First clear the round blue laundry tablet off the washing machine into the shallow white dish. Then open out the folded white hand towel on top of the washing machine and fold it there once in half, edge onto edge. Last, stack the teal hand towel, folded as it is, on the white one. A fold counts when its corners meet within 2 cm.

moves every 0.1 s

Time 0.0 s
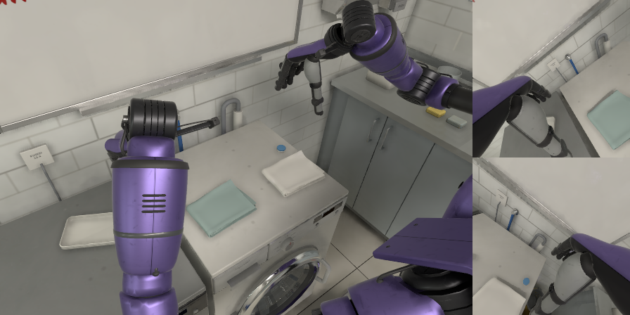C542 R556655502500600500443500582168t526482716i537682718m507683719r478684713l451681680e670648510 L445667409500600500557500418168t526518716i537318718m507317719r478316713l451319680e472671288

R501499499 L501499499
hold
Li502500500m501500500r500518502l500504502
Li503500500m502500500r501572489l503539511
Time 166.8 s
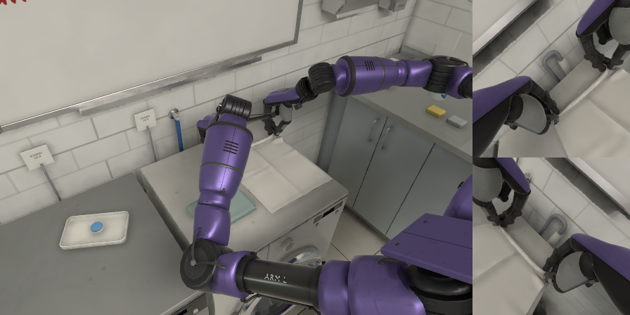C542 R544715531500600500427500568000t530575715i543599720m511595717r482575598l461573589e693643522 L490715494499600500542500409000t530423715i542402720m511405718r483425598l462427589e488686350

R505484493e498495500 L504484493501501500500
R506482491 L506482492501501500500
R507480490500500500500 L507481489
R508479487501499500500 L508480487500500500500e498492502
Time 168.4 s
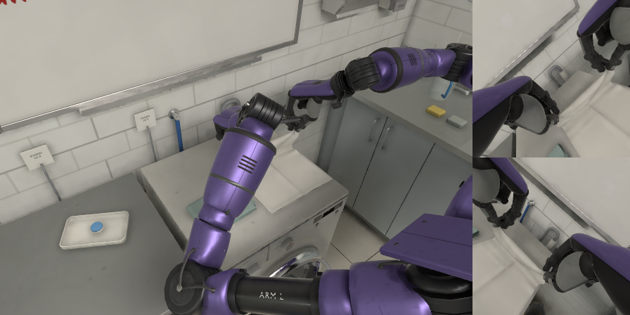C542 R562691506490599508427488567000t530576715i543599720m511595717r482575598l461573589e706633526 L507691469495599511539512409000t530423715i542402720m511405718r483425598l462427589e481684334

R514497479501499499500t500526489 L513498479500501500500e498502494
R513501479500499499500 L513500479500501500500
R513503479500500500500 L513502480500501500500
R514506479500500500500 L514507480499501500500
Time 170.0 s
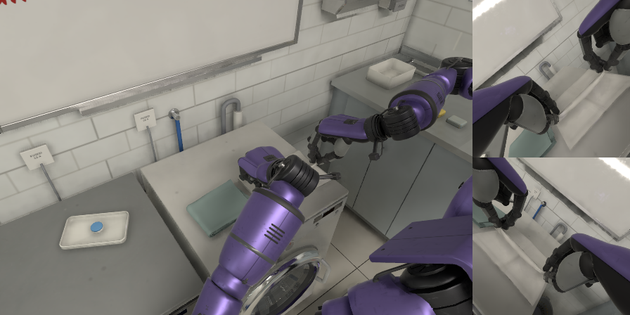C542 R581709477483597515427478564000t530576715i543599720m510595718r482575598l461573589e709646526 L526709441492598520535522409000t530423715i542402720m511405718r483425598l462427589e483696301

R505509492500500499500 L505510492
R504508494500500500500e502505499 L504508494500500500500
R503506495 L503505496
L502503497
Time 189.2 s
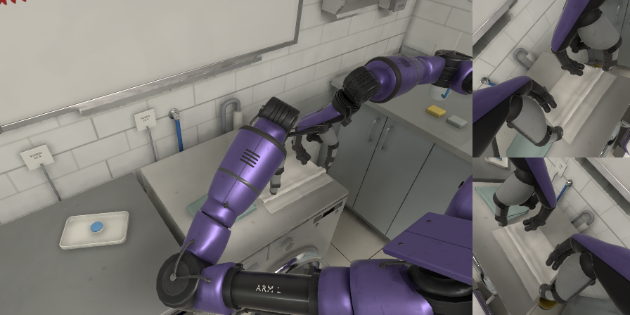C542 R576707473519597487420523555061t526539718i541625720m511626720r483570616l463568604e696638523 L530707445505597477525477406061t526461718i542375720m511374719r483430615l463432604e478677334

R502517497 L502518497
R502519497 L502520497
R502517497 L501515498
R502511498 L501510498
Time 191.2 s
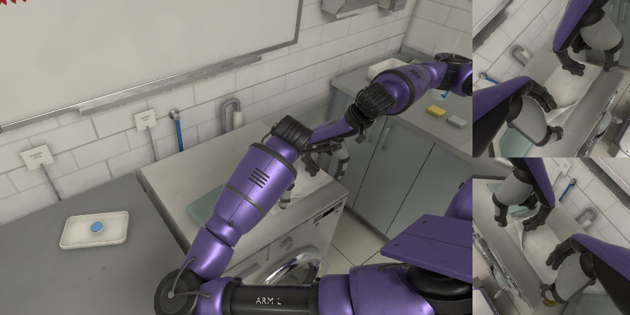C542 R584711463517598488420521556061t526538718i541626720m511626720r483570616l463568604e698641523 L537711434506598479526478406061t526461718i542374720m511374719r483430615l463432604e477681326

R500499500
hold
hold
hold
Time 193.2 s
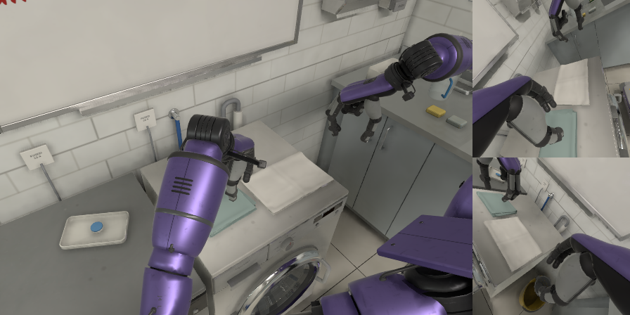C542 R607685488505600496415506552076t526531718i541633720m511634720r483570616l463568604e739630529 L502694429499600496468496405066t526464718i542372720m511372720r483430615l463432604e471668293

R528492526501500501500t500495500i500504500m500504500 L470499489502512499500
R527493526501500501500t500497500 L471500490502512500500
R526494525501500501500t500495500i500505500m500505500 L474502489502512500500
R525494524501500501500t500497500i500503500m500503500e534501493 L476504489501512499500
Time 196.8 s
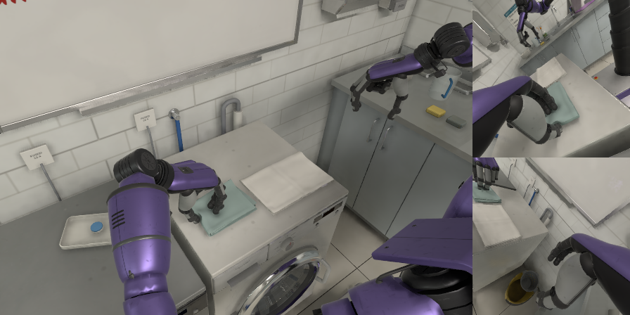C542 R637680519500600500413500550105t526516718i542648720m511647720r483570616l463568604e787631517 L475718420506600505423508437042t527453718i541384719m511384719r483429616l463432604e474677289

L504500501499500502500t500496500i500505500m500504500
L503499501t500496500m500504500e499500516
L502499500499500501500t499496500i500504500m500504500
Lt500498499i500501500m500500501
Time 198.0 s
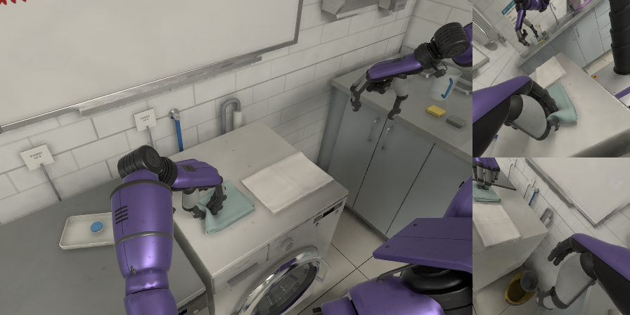C542 R637680519500600500413500550105t526516718i542648720m511647720r483570616l463568604e787631517 L476717421505600504423506437016t527437715i541395718m511394718r483429605l463430595e474676290

Lt500498500i500502500m500502500r500499496
L502500499t501490497i499506498m499506498r499498497l500498498
L503501500t501487496i499507498m499507498r499498497l500498498
L503501500i499507498r499498497l500498498
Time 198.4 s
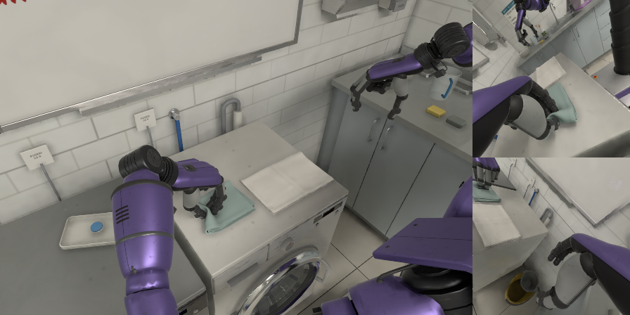C542 R637680519500600500413500550105t526516718i542648720m511647720r483570616l463568604e787631517 L477717421505600504422506437011t527435715i540398718m510398717r482427600l462427591e474676290

Lr500498498l500499498
L501500499t501491498m500504499r500498498
Lr500498498
Lt501490498
Lt501490497i500506499m500505498
hold
Lt501489497i499507499
Li499507498m500506498
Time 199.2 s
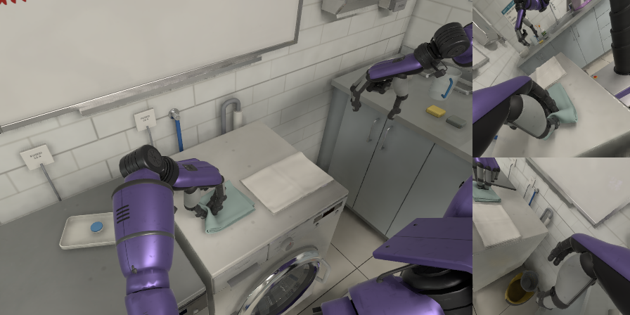C542 R637680519500600500413500550105t526516718i542648720m511647720r483570616l463568604e787631517 L477717421504600504422506437009t527434716i541399719m511399717r483425598l461427589e474676290

hold
Lt501488497i499507498
Lm499506498
hold
Lt501487496i499508498m500507498
L501496499501500499500m500507498
L501491499502500498500
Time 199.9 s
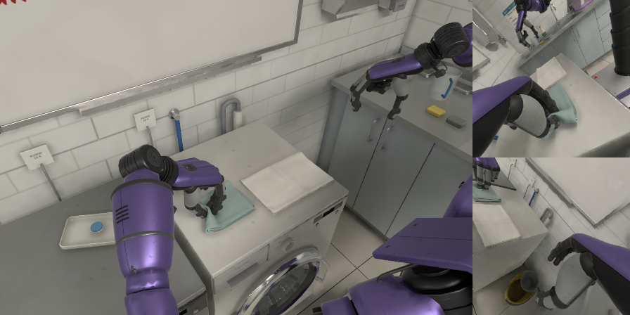C542 R637680519500600500413500550105t526516718i542648720m511647720r483570616l463568604e787631517 L477717421505600504423507437008t527434716i541400719m511400718r483425598l461427589e474676290

L502484499503500497500t500486495i499508497
L503478500504500495500m499507497
L503475501504500494500
L503476501504500494500t501486496
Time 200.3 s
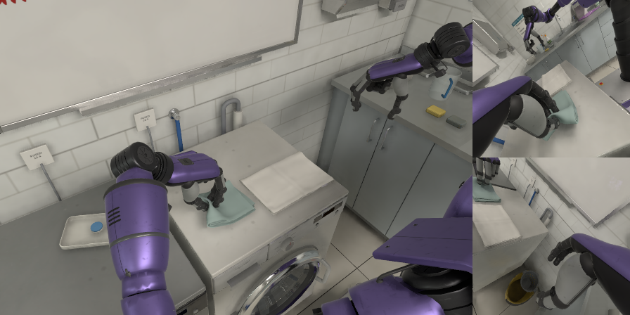C542 R637680519500600500413500550105t526516718i542648720m511647720r483570616l463568604e787631517 L479708422511599510423515438007t527434716i542400719m510401718r483425598l461427589e474675289

L504477502504500495500
L505477502504500495500
L506479503503500495500
L505484502503500495500i498508498
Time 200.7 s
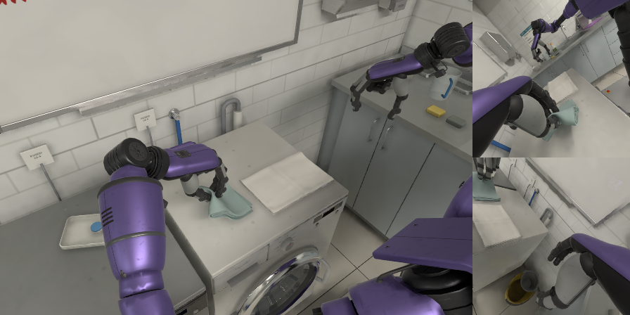C542 R637680519500600500413500550105t526516718i542648720m511647720r483570616l463568604e787631517 L481698424519597516425525439006t527433716i542400719m510401718r483425598l461427589e473675289

L503491501
hold
Lt501486496i498509497
hold
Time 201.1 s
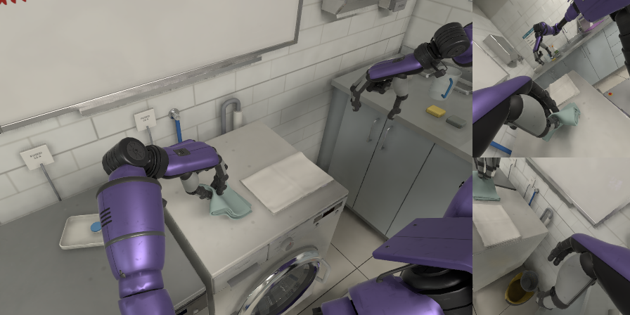C542 R637680519500600500413500550105t526516718i542648720m511647720r483570616l463568604e787631517 L482696424521596517425527439006t527433716i541400720m510401718r483425598l461427589e474676290

hold
Lm500508497
hold
L501498499
L502496499501500499500t501485495i499510497
L503492500
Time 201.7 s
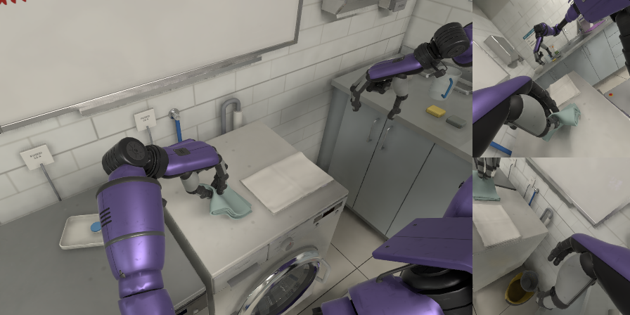C542 R637680519500600500413500550105t526516718i542648720m511647720r483570616l463568604e787631517 L482695425522596518425528440006t527433717i542401720m511401719r483425598l461427589e474676290

L505489501502500498500
L507486502502500498500
L508484503502500497500
L509481505503500497500
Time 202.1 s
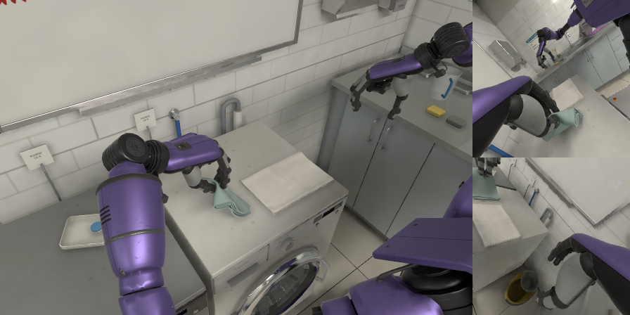C542 R637680519500600500413500550105t526516718i542648720m511647720r483570616l463568604e787631517 L485689427525595520427532440006t527433717i542401720m511401719r483425598l461427589e473676291

L512479506503501497500e499501519
L515478507503501496500
L518477509503500496500
L521478510503500497500
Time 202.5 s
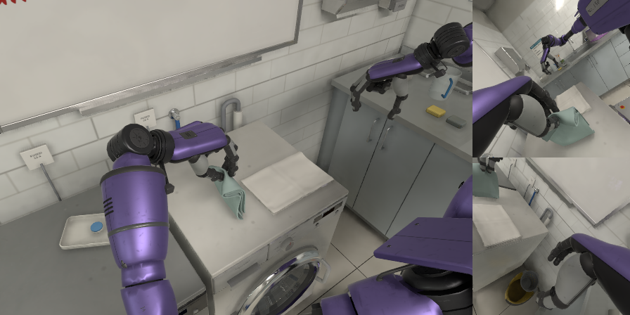C542 R637680519500600500413500550105t526516718i542648720m511647720r483570616l463568604e787631517 L492680431530593524428538442006t527433716i542401720m511401719r483425598l461427589e473675294

L524477512503500497500
L527478514503501496500
L528482515503501497500
L529488515503501497500
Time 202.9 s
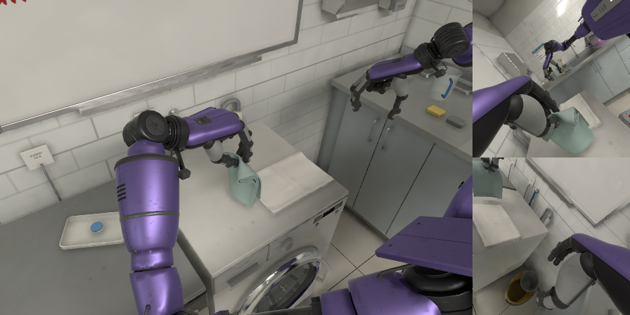C542 R637680519500600500413500550105t526516718i542648720m511647720r483570616l463568604e787631517 L504672438533591526428542444005t527433716i542401720m511401719r483425598l461427589e473676302

L530493515e504508523
L530497515502500498500
L530499516503500498500
L531499517503500497500
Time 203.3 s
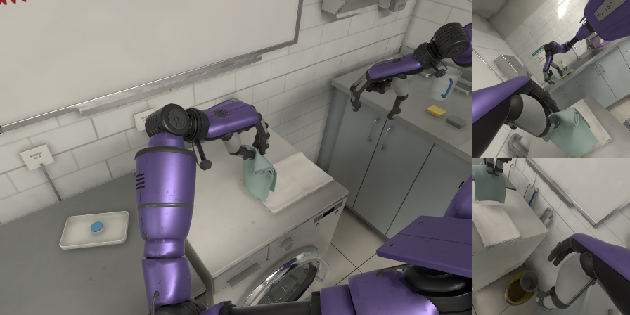C542 R637680519500600500413500550105t526516718i542648720m511647720r483570616l463568604e786631518 L517671446535590527429544445005t527432716i542401720m511401719r483425598l461427589e474678308

L531499517
L532499517502500498500
L532498517
L532498517503500499500e507508525
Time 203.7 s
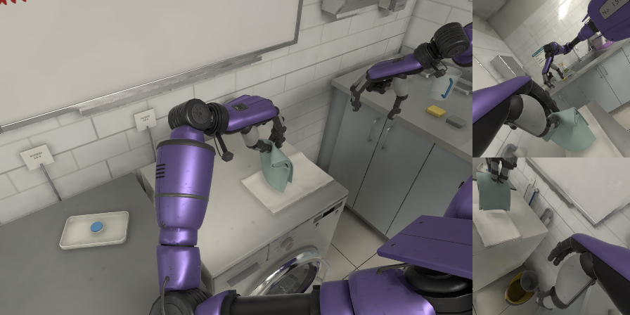C542 R637680519500600500413500550105t526516718i542648720m511647720r483570616l463568604e786631518 L531670454537589527429545446005t527432716i542401720m511401719r483425598l461427589e476682317

Re494501503 L532498517
L532499518502500499500
L531499518
L531501517502500499500
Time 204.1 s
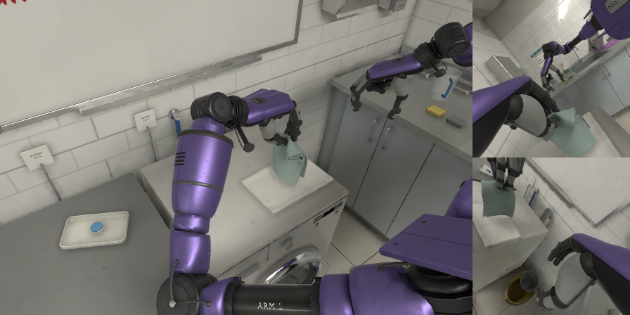C542 R637680519500600500413500550105t526516718i542648720m511647720r483570616l463568604e787630517 L544670462537589526429545446005t527432716i542401720m511401719r483425598l461427589e479682327

L531501517502500499500
L530501515
L527501515
L524502514502500499500
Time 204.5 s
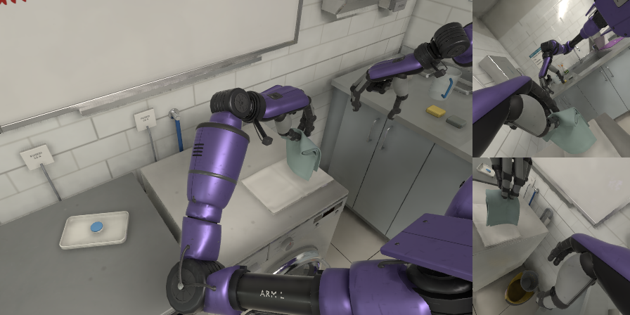C542 R637680519500600500413500550105t526516718i542648720m511647720r483570616l463568604e787630517 L556671470537589526428546447005t527432716i542401720m511401719r483425598l461427589e482684337

L521502511
L518502509
L515502507
L512501506502500500500
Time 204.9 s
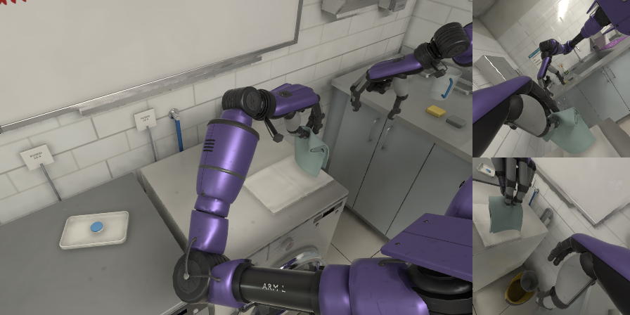C542 R637680519500600500413500550105t526516718i542648720m511647720r483570616l463568604e787630517 L564672474538589527428546448005t527432716i542401720m511401719r483425598l461427589e485685343

L509501505
L507501504
hold
hold
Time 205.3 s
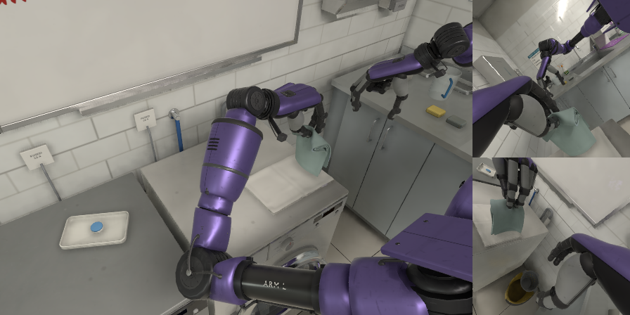C542 R637680519500600500413500550105t526516718i542648720m511647720r483570616l463568604e787630517 L566673476537589527428546448005t527432716i542401720m511401719r483425598l461427589e486686345

hold
hold
hold
hold
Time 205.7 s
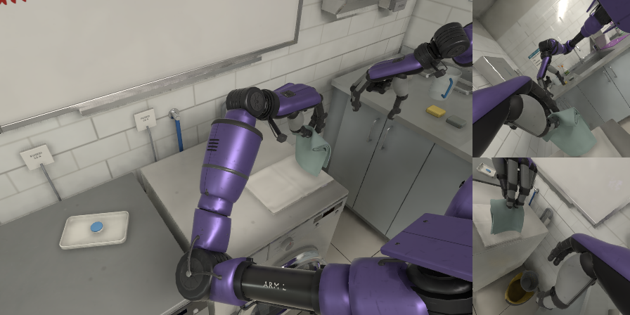C542 R637680519500600500413500550105t526516718i542648720m511647720r483570616l463568604e787630517 L566673476538588528428547448005t527432716i542401720m511401719r483425598l461427589e486686344

hold
hold
hold
hold
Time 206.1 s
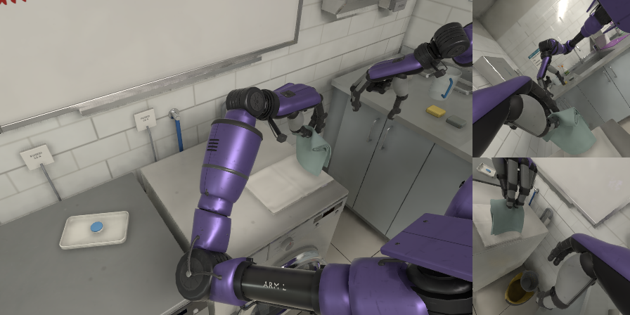C542 R637680519500600500413500550105t526516718i542648720m511647720r483570616l463568604e787630517 L566673476538588528428547448005t527432716i542401720m511401719r483425598l461427589e486686344

hold
hold
hold
hold
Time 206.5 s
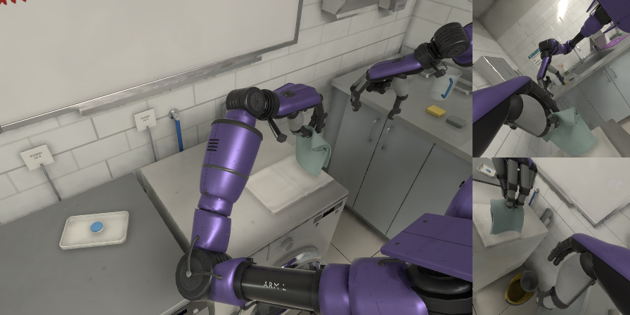C542 R637680519500600500413500550105t526516718i542648720m511647720r483570616l463568604e787630517 L566673476538588528428547448005t527432716i542401720m511401719r483425598l461427589e486686344

hold
hold
hold
hold
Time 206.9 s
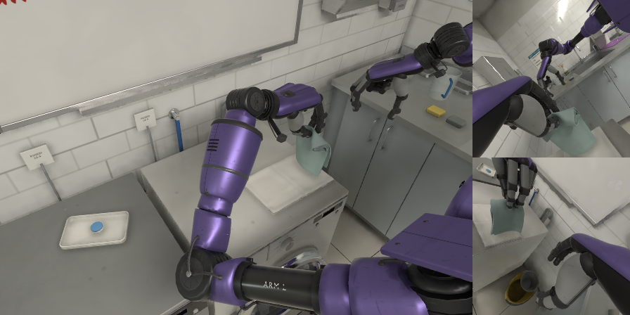C542 R637680519500600500413500550105t526516718i542648720m511647720r483570616l463568604e787630517 L566673476538588528428547448005t527432716i542401720m511401719r483425598l461427589e486686344

hold
hold
L499500497
L497501495
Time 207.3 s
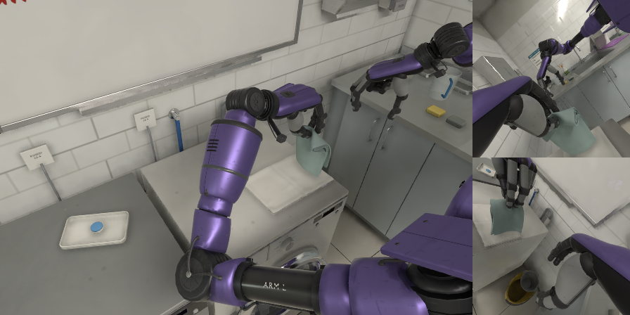C542 R637680519500600500413500550105t526516718i542648720m511647720r483570616l463568604e787630517 L565673476537589528428546448005t527432716i542401720m511401719r483425598l461427589e486686344

L495503493
L493505492
L492508491e498505493
L490509490
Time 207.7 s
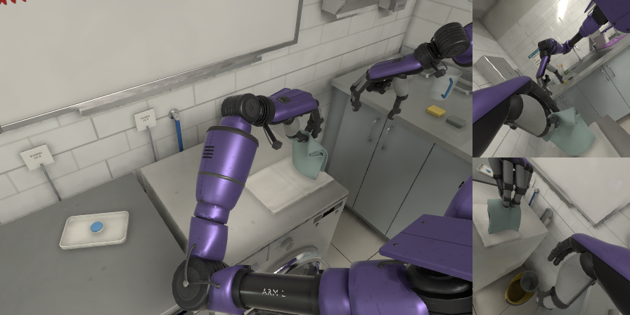C542 R637680519500600500413500550105t526516718i542648720m511647720r483570616l463568604e787630517 L563676473538588528428547448005t527432716i542401720m511401719r483425598l461427589e485687339

L489511489
L489511489
L489513490499501501500
L488513491498500501500
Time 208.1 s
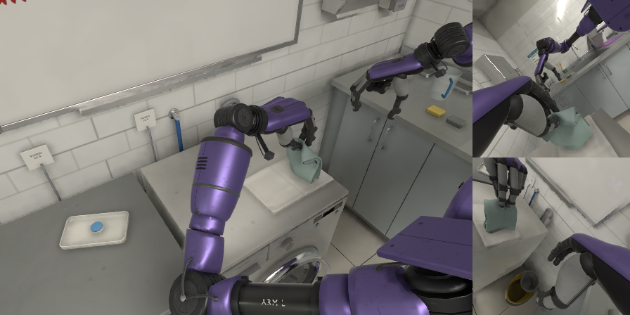C542 R637680519500600500413500550105t526516718i542648720m511647720r483570616l463568604e787631517 L557682468537589528428547448005t527432716i542401720m511401719r483425598l461427589e484690332

L488513492498500502500
L489512491498501502500
L489512491497501503500
L489512491497500503500
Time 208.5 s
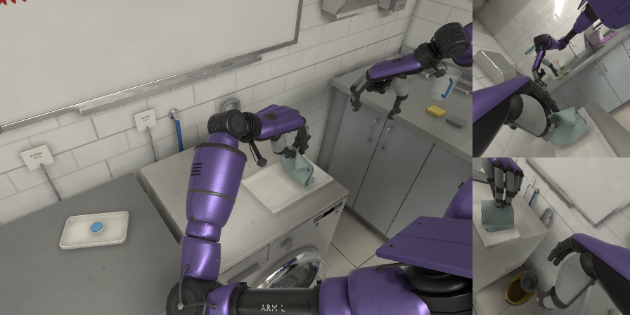C542 R637680519500600500413500550105t526516718i542648720m511647720r483570616l463568604e787631517 L552687465535590526427544447005t527432716i542401720m511401719r483425598l461427589e483690328

L489512491497500504500
L489512491497500504500
L490513492498500504500m500508497
L491514493498500504500
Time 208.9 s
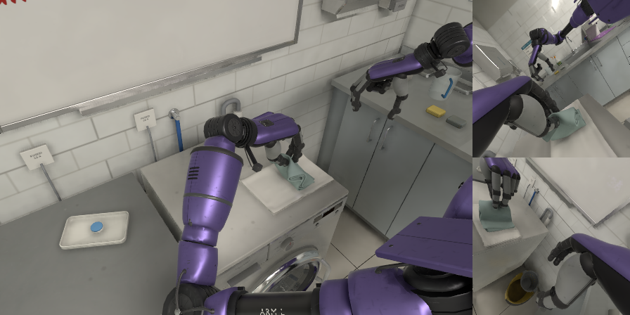C542 R637680519500600500413500550105t526516718i542648720m511647720r483570616l463568604e787631517 L546694461530593522425537446005t527433717i542401720m511402719r483425598l461427589e481689324

L492514493497500504500
L492513493497500504500
L492514493497500504500
L492515493497500505500
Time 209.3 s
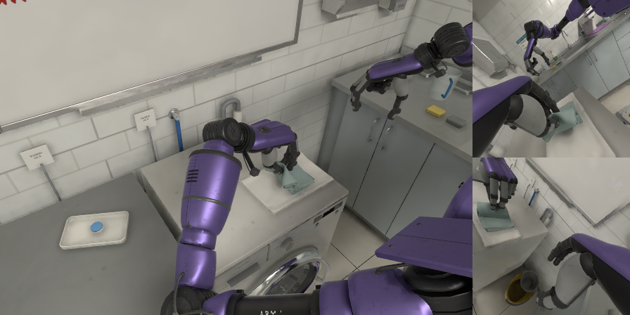C542 R637680519500600500413500550105t526516718i542648720m511647720r483570616l463568604e787631517 L542701458525595518423531444005t527433717i542402719m511402719r483425598l461427589e480689321

L493516493497501505500
L494515494497501505500t501484495
L494515495496500505500
L494514495496500505500
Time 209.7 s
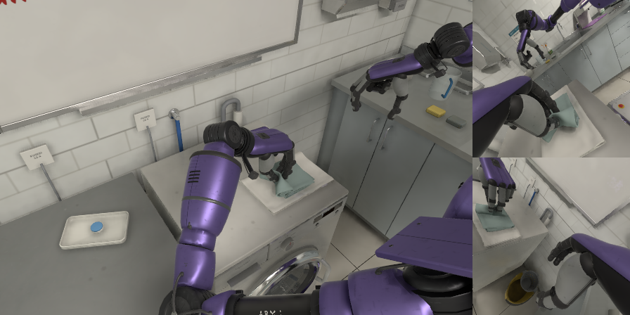C542 R637680519500600500413500550105t526516718i542648720m511647720r483570616l463568604e787631517 L539709455518597513421522443005t527434717i542402719m511403719r483425598l461427589e480688320

L495513496497500505500i498509497m499507497
L496511496498500504500
L498507497498500503500
L499505498
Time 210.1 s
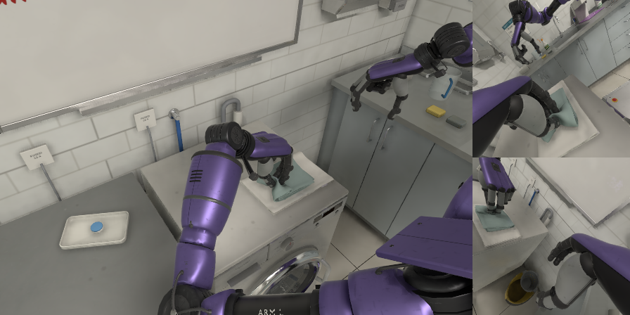C542 R637680519500600500413500550105t526516718i542648720m511647720r483570616l463568604e787631517 L537713454514599510420517442005t527434717i542403719m511403718r483425598l461427589e479687321

hold
L500501499500500501500
hold
hold
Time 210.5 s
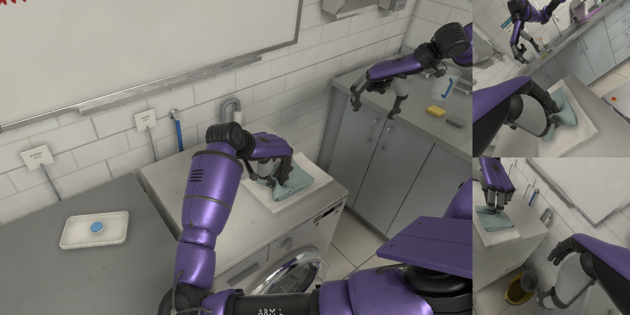C542 R637680519500600500413500550105t526516718i542648720m511647720r483570616l463568604e787631517 L536714454513599509420516442005t527434717i542403719m511403718r483425598l461427589e479687321

L499502498499500501500r499499500
L498503497499500502500t501488496i498505498m500504498r500501503l501501503
L497502496498500503500t500502499i499495500m500494500r500503511l501502506e499495508
L496501496498500504500t499504500i500495500m500494501r500503509l502506510
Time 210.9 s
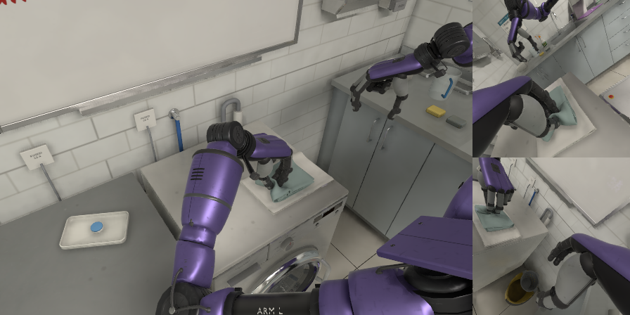C542 R637680519500600500413500550105t526516718i542648720m511647720r483570616l463568604e787631517 L535715453511599508419513442007t527435717i541401719m511402718r483427602l462428592e479685321

L495500496497499504500t499514501i500486500m500486501r500503513l501504511
L495501495497500504500t500509501i500492500m501492501
L494500495498500503500t500514500i500485500m501485500r500502505l500499505
L495499495499500502500t500503500i500492500m500492501r500500502
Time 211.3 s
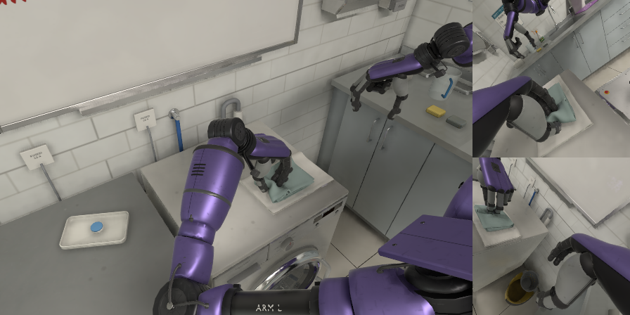C542 R637680519500600500413500550105t526516718i542648720m511647720r483570616l463568604e787630517 L532715451505600504419506441037t526449717i541386719m511386719r483430615l462432604e477683322

L495499495499500502500t500509500i500485500m500485500l501500501
L495498495498500502500t500504500i500490500
L496494496t500512500i499484500m500483500
L498490497t500506500i500491500m500490500
